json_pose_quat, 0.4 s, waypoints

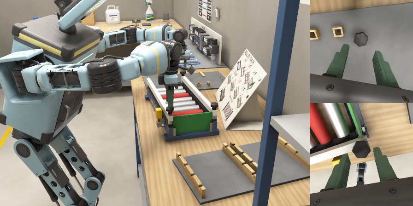R 531 -64 180, 0 0 -100, 32 -95 0, 41. L 484 542 110, 0 0 -100, -100 -4 0, 42. Base. Camera 735 -1192 682, -21 89 -41, 98 22 -2
{"right": {"position": [0.531, -0.064, 0.180], "rotation": [0.002, 0.987, 0.161, -0.002], "gripper": 0.041}, "left": {"position": [0.484, 0.542, 0.110], "rotation": [0.003, 0.720, -0.694, 0.000], "gripper": 0.042}, "base": [0.000, 0.000, 0.000]}

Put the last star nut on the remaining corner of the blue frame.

{"right": {"position": [0.531, -0.065, 0.180], "rotation": [0.001, 0.987, 0.160, -0.001]}, "left": {"position": [0.484, 0.544, 0.066], "rotation": [0.001, 0.722, -0.692, -0.001]}}
